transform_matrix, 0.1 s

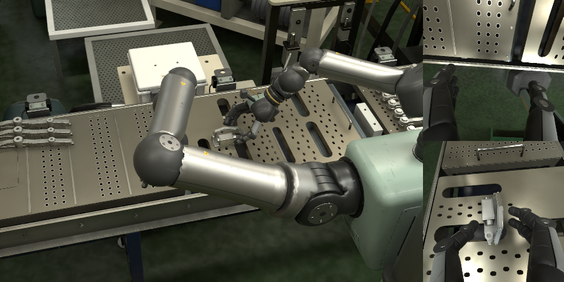R 554 247 158, 0 66 -75, 100 0 0, 54, tips 0 -36 145, 23 35 146, 0 35 146, -23 101 131. L 383 482 221, 0 0 -100, 0 -100 0, 126, tips 0 76 145, 23 -74 147, 0 -74 147, -23 -74 147. Camera -620 670 1347, 68 -20 -70, -25 -97 3
right matrix: -0.001 1.000 0.003 0.554 0.750 -0.001 0.662 0.247 0.662 0.003 -0.750 0.158; gripper: 0.054; thumb: 0.000 -0.036 0.145; index: 0.023 0.035 0.146; middle: 0.000 0.035 0.146; ring: -0.023 0.101 0.131
left matrix: 1.000 0.000 -0.002 0.383 0.000 -1.000 -0.002 0.482 -0.002 0.002 -1.000 0.221; gripper: 0.126; thumb: 0.000 0.076 0.145; index: 0.023 -0.074 0.147; middle: 0.000 -0.074 0.147; ring: -0.023 -0.074 0.147

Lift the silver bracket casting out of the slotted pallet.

right matrix: -0.001 1.000 0.003 0.555 0.750 -0.001 0.662 0.248 0.662 0.003 -0.750 0.152; gripper: 0.055; thumb: 0.000 -0.037 0.145; index: 0.023 0.035 0.147; middle: 0.000 0.036 0.146; ring: -0.023 0.103 0.129
left matrix: 1.000 0.000 -0.001 0.383 0.000 -1.000 -0.001 0.482 -0.001 0.001 -1.000 0.220
